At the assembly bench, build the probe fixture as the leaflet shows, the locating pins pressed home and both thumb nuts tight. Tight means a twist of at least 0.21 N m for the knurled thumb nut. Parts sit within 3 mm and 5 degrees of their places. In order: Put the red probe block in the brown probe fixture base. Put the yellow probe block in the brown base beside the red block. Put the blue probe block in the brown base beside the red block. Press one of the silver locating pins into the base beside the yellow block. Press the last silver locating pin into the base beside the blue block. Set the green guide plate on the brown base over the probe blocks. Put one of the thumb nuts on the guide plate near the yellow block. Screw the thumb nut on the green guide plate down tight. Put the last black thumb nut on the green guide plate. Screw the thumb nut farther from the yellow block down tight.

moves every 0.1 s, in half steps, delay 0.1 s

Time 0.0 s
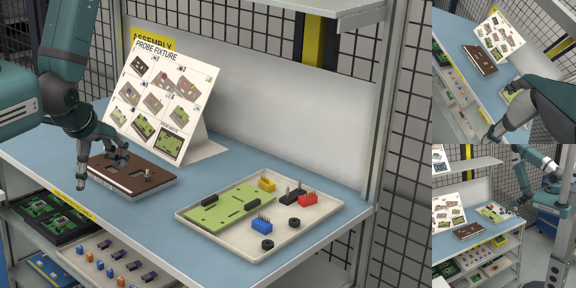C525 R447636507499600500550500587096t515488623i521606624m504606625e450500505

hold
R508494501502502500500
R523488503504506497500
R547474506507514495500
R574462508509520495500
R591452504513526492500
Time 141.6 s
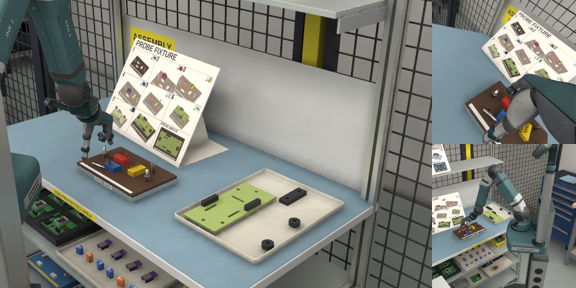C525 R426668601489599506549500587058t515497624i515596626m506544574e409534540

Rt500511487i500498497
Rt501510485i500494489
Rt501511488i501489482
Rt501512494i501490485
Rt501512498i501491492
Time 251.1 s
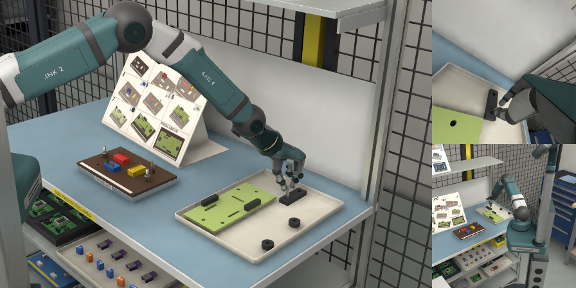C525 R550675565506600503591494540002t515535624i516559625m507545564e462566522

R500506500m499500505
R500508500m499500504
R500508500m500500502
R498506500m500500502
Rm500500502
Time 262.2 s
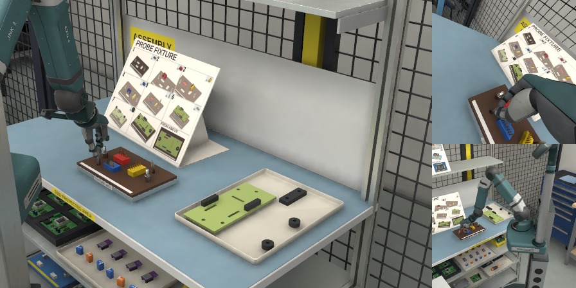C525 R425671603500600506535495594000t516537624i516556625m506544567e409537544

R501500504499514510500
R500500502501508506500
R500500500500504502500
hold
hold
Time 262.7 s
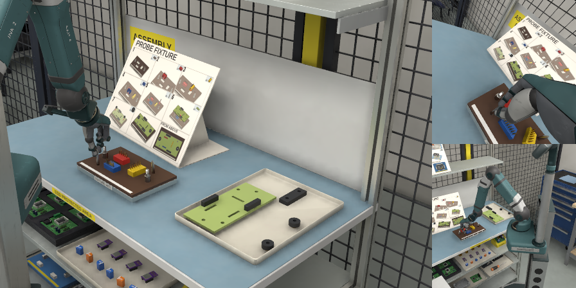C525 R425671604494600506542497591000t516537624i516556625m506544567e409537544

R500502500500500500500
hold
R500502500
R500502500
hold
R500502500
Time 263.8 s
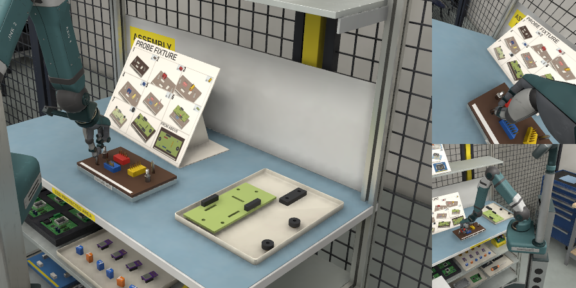C525 R425672604494600506542497591000t516537624i516556625m506544567e409537545

R502498500t501507498i501494499m500500498
R500496500m500500497
R500496500
R500496500t501507498i501493498m500501498
R500496500m500501498
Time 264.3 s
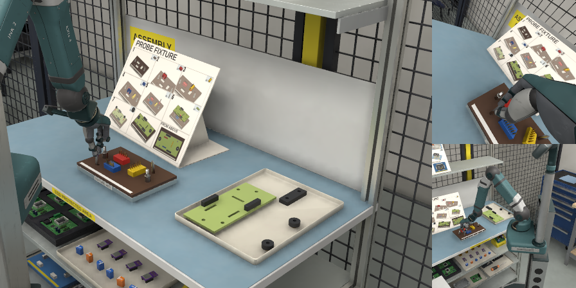C525 R425671604494600506542497590000t516538624i517556626m506544564e409537544

hold
hold
hold
hold
hold
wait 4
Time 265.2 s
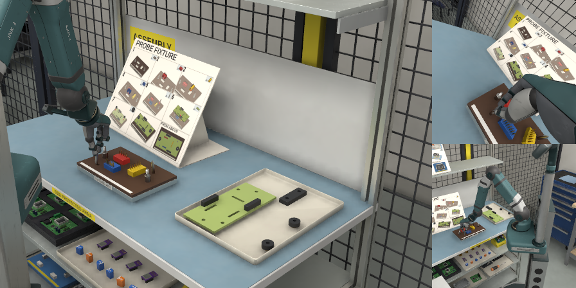C525 R425670604494600506542497590000t516538624i517555626m506545563e409537544

R500498498505496495500
R500500498509490489500
R498502498512488486500
R498502498510488486500
R498502498507492491500
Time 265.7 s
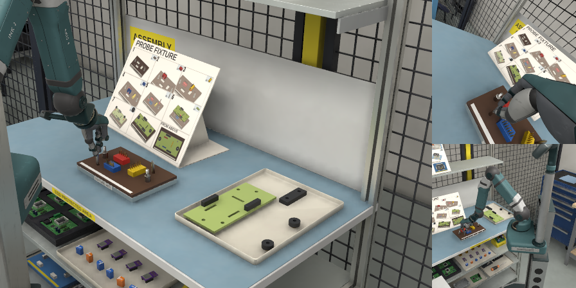C525 R425671604501599512536489593000t516538624i517555626m506545563e409537545

hold
hold
hold
R500500502
R500502502
R500502502
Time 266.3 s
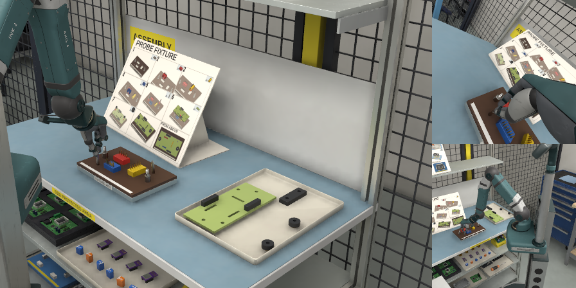C525 R425671604503599514534486593000t516538624i517555626m506545563e409538545

R500504502
hold
R500504500
hold
hold
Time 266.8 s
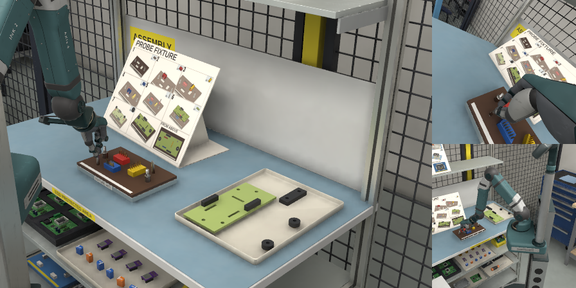C525 R425672604503599514534486593000t516538624i517555626m506545563e409539546

Rt501507498i501493498
hold
hold
hold
R500502498
R499502496
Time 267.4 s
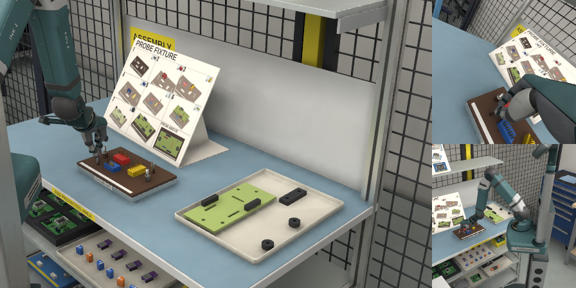C525 R425672604503599514534486593000t516538624i517556626m506545563e409539546

R499504496
hold
hold
hold
Rt502511496i502487495
Rt502514495i502484494
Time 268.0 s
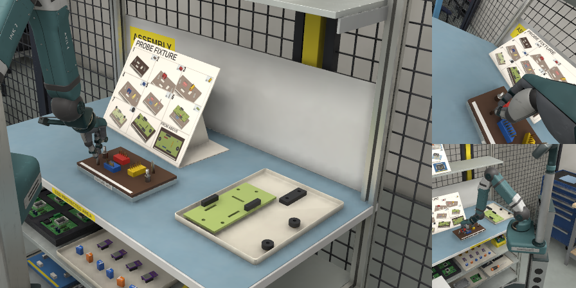C525 R425672604503599514534486593000t516538624i517556626m506545563e410539546

Rt502515495
Ri502484494
hold
hold
hold
R500504500
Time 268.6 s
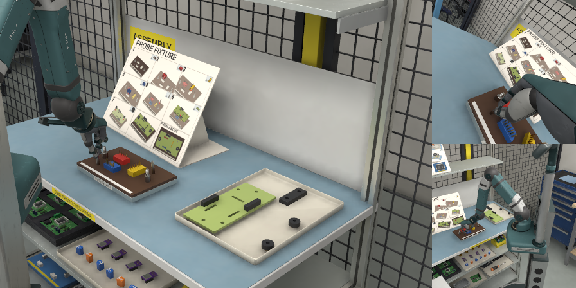C525 R425672604503599514534486593000t516538624i516555626m506545563e410539546

R500506500
R500506500
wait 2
R500506500
R500508500
hold
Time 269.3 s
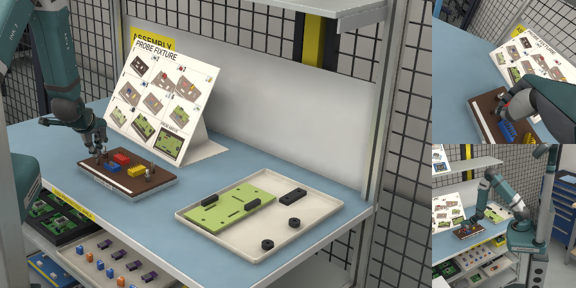C525 R425672604503599514534485593000t516539624i516555626m506545563e410539547

R500508498
hold
hold
hold
R500508500
hold
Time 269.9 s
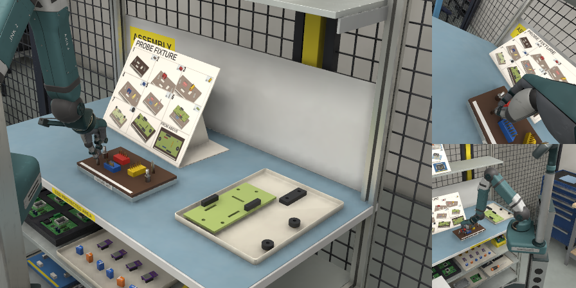C525 R425673604503599514534485593000t516539624i516555626m506545563e410540547

R500510500
hold
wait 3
R500510498
R500512498
hold
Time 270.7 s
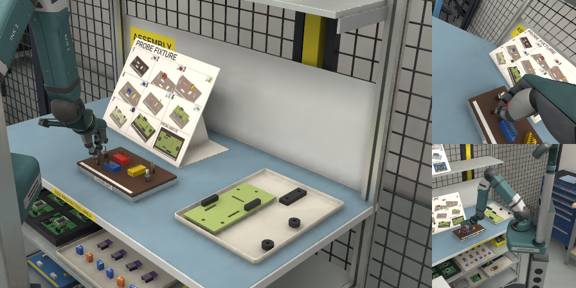C525 R425673604503599515534485593000t516539624i516555626m506545563e410540547

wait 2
R500512500i503482492
Rt501515494
R500512500
R500514500
hold
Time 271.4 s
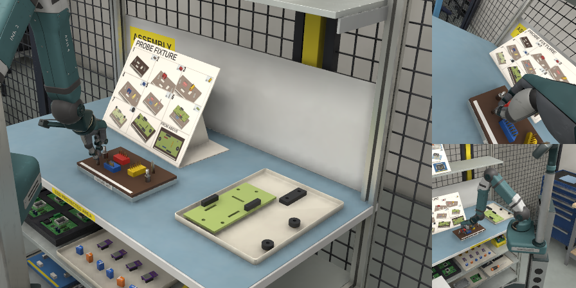C525 R425673604503599515534485593000t515539624i516555626m506545563e410540548

hold
hold
R500504500
R500500500
R500498500
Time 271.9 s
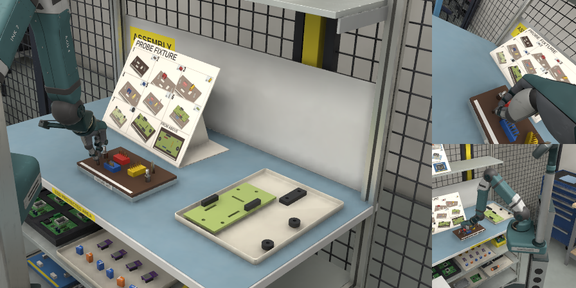C525 R425674604503599514534486593000t515539624i516555626m506545563e410541548

R500496500t502514495i503483494
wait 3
Rt501511496i502487495
Rt501504499i501496499
Rt500499500i500501500
Rt500497500i500503500
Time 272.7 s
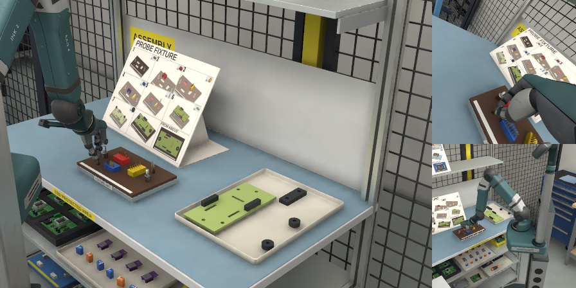C525 R425673604503599514534486593000t515537624i516556626m506545563e410540547

Rt500496500i499505500
Rt500494500i499507499m500498503
Rt500497500i499505499m500499503
Ri500502499m500499507
R500498500
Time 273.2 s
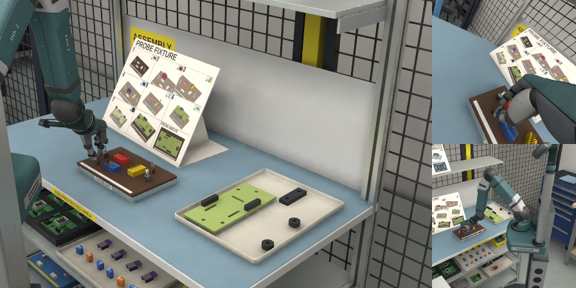C525 R425673604503599514534486593007t515531624i515563625m507544567e410540547

R500484500i500499500
R504466497t500493500i499507500m500500502
R522444485503504495500t500481500i499519500m500500502
R545434472509508493500t500477500i500523500m500500502
R569450456512514488500m500500502
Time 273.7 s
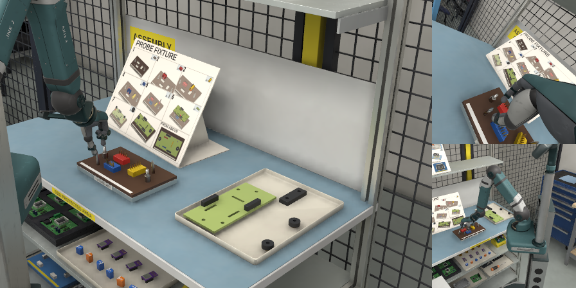C525 R427665602505599516535483592024t515520624i515575625m507543572e409535542

R587474446514516484500m500500502
R599490442514520482500i500502500
R601494440511520480500
R602496437506520483500
R602498437498522486500
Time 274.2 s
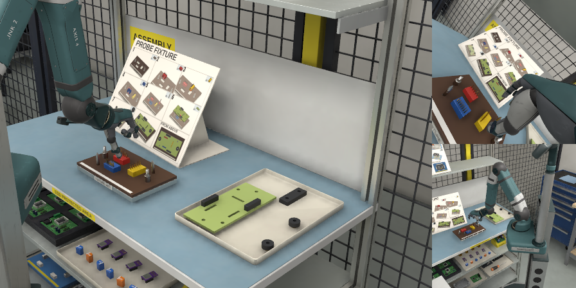C525 R450659588522594524545468583043t515507624i515586625m507543574e417532533

R605500439493522491500
R607500441487520496500
R607502441480520503500
R609506441475518508500
R609508441472518514500
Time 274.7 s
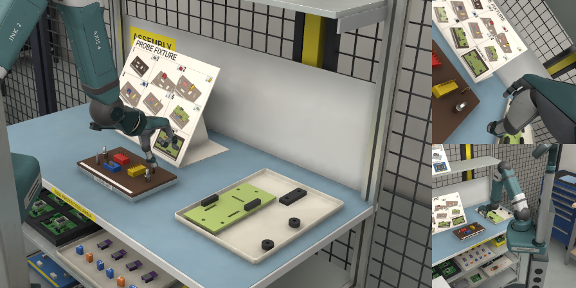C525 R476659573528595510558475577043t515507624i515586625m507543574e426532526

R609510443470516518500
R607514443473514522500
R598522446475512522500
R566530463484508514500
R530534482
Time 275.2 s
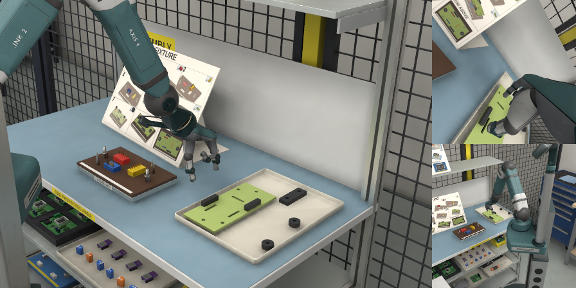C525 R500663559511598485570503572043t515507624i515586625m507543574e436534519

R507522493
hold
hold
hold
R500516500
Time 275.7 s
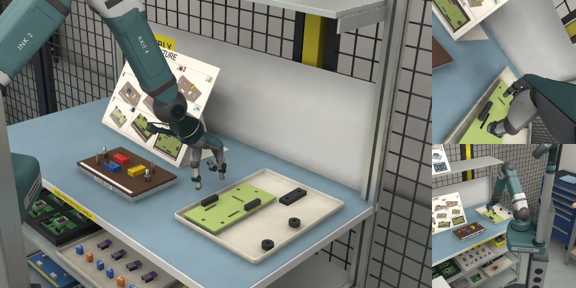C525 R502667558510598484570505571043t515507624i515586625m507543574e440538520

R500532500t500505500i500495500
R500548500498500502500t500509500i500492500
R500552502t500504500i500496500
R500544500t501510499i501490499m500500499
R498532500t500499500i500501500m500500501
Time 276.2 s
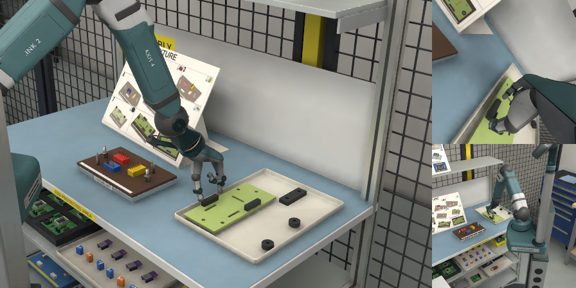C525 R502677558509598483570506571033t515513624i515580625m507543574e445543523

R498516500
Rt500497501i499504501
Ri500504500
Rt500505500i500496500
Ri500495500
Rt500505499
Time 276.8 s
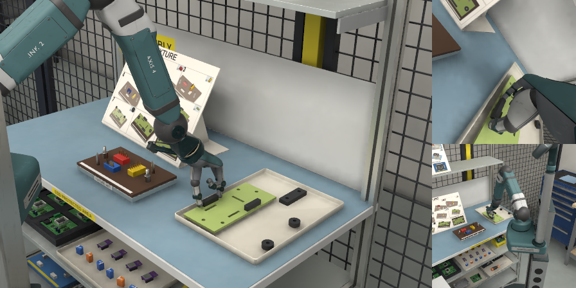C525 R502679558509598483570505571033t515513625i515579625m507543575e447546524

Rt500500499i500495500
Rt500506499i501494499m500500499
Rt501518497i502483497m500500497
Rt503530494i504473493
R500502498t503533492i504470492m500500497
Ri504470491m500500497
Ri504469491m500500497
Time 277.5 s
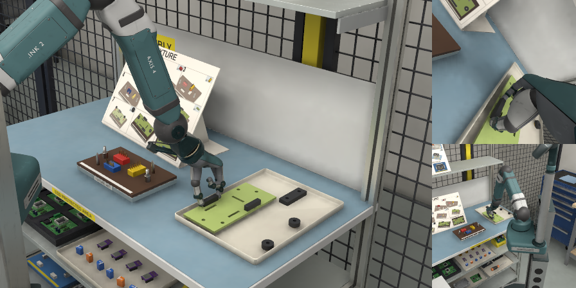C525 R502679558510598483570505571028t515516624i515575625m507543571e447546524

R500500498t503532491m500500497
R502490498500500500500m500500497
R502478498
R502464500m500500497
R500456500
